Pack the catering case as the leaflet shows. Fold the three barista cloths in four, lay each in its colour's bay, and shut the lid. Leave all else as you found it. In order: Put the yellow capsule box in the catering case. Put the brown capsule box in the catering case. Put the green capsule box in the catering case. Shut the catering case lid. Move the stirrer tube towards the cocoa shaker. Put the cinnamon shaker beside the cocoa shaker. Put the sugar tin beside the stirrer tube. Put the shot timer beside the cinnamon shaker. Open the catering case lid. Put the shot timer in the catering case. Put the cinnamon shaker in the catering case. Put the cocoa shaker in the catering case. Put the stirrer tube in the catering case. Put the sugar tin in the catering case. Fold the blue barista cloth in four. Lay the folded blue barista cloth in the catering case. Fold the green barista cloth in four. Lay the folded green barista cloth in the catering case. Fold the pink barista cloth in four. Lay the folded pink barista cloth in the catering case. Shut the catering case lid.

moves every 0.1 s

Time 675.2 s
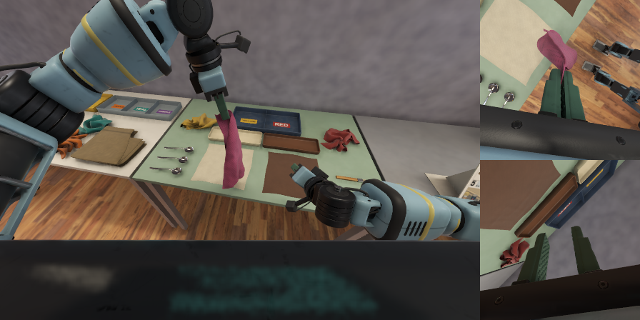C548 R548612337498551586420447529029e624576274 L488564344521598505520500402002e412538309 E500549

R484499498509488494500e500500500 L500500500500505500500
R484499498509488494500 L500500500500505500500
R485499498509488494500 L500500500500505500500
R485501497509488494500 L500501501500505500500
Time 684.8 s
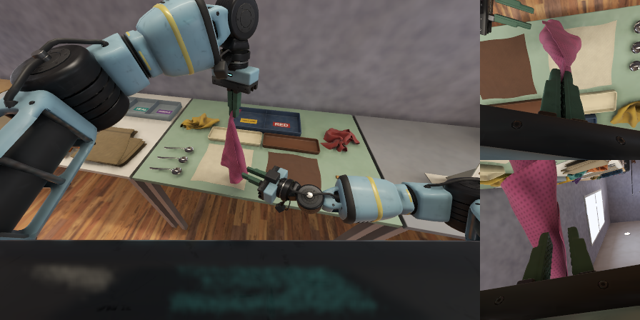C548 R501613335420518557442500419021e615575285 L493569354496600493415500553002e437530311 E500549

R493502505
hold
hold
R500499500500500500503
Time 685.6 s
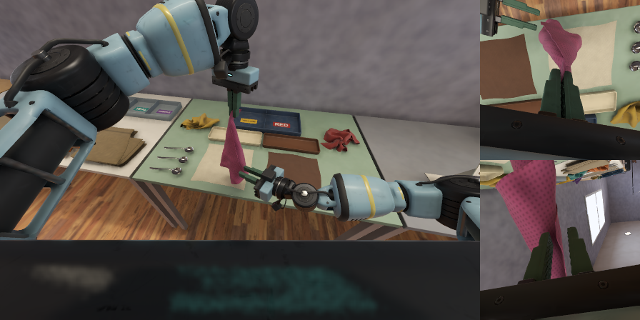C548 R499614337420518558441500419020e613576287 L493569354496600493415500553002e437530311 E500549

hold
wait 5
R497501502
R494502504e494498506
R493502504
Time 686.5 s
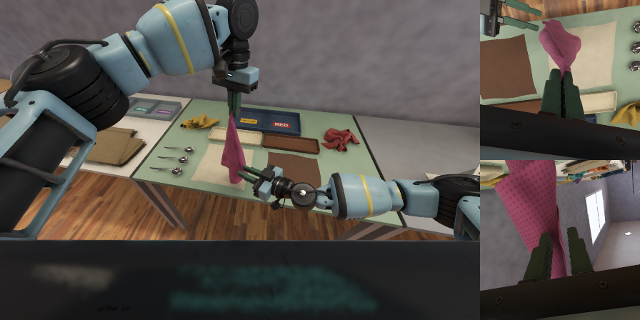C548 R498614338420518558441500419020e611576288 L493569354496600493415500553002e436530311 E500549

R493501504500500500503
R493502503
R493502503500500500494
R493502503
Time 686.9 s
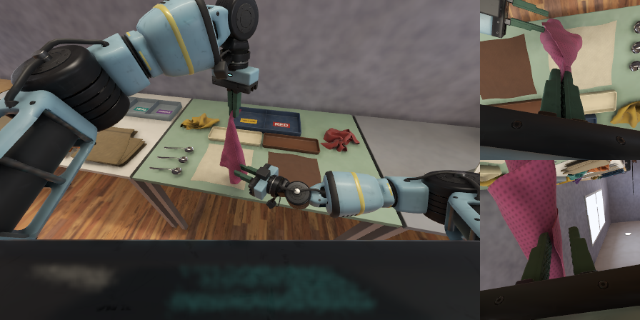C548 R495615339420518558441500419022e608576290 L493569354496600493415500553002e437530311 E500549

R493501503500500500493
R493501503
R494502502
R496501501
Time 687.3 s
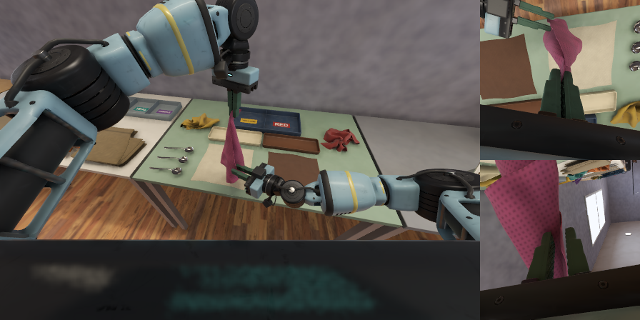C548 R492616340420518558441500419015e606577292 L493569354496600493415500553002e437530311 E500549

hold
R500500500
hold
hold
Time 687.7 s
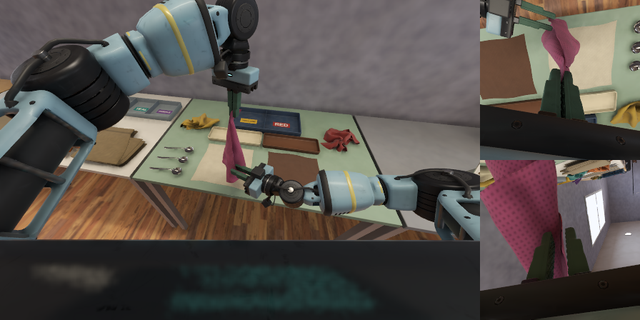C548 R492616340420518558441500419015e605577292 L493569354496600493415500553002e437530311 E500549

hold
hold
hold
hold
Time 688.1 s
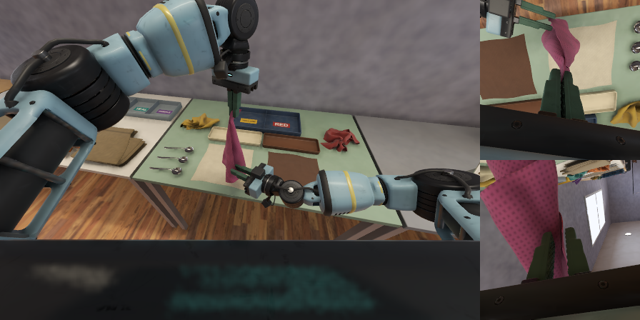C548 R492616340420518558441500419015e605577292 L493569354496600493415500553002e437530311 E500549

hold
hold
hold
hold
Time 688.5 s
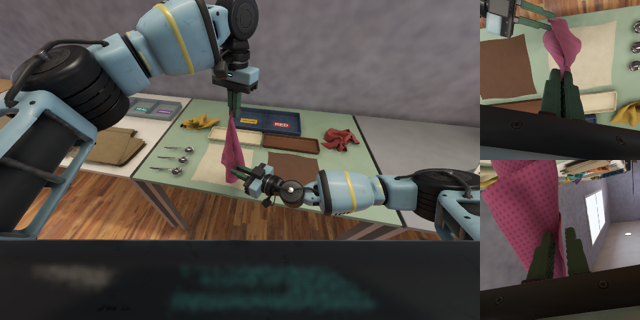C548 R492616340420518558441500419015e605577292 L493569354496600493415500553002e437530311 E500549

hold
hold
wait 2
R499501501
R498502502
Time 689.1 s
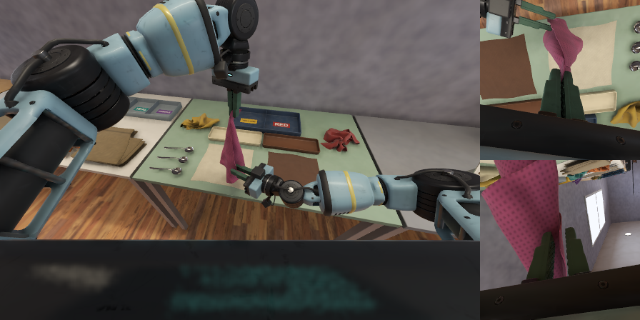C548 R492616341420518558441500419015e605577292 L493569354496600493415500553002e437530311 E500549

R497502503
R497501502
hold
hold
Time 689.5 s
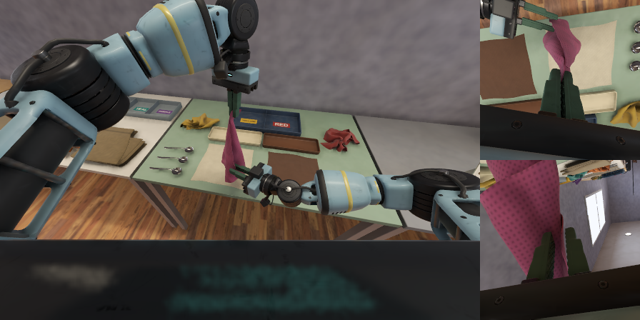C548 R491616341420518558441500419015e604578292 L493569354496600493415500553002e437530311 E500549

hold
hold
R500500500500500500492
R500500500500500500492
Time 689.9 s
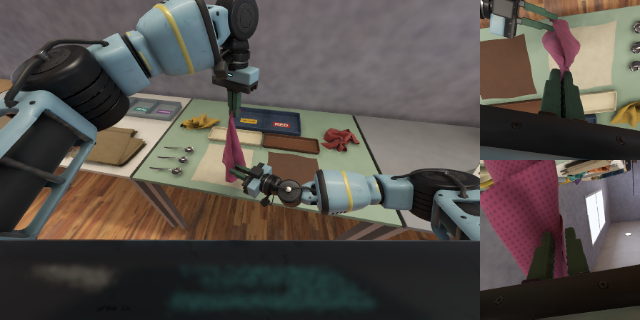C548 R491616341420518558441500419008e604578292 L493569354496600493415500553002e437530311 E500549

hold
R500500500500500500495
hold
hold
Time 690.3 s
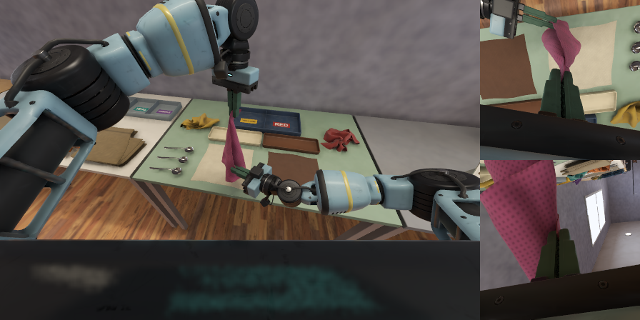C548 R491616341420518558441500419002e604578292 L493569354496600493415500553002e437530311 E500549

hold
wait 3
R503494498497500496500 L493499501500495500500
R506489495493500491500 L487498502500489500500
R506487494492500489500 L484497502500487500500
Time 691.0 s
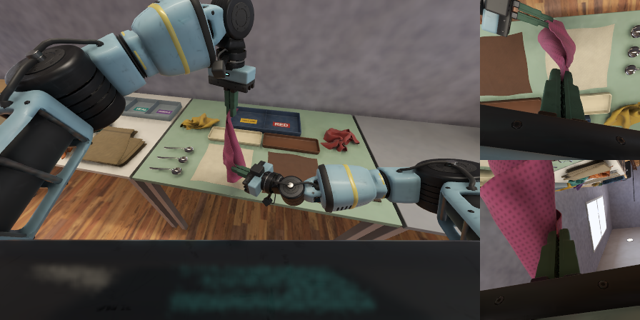C548 R492614340421525557441500419002e604570295 L490569355496600493411500546002e434530311 E500549

R506489493492500489500 L484498502499486500500
R506488493492501490500 L484498503499486500500
R507487492492501490500 L485498503500487500500
R507487492492500489500 L485498502500487500500
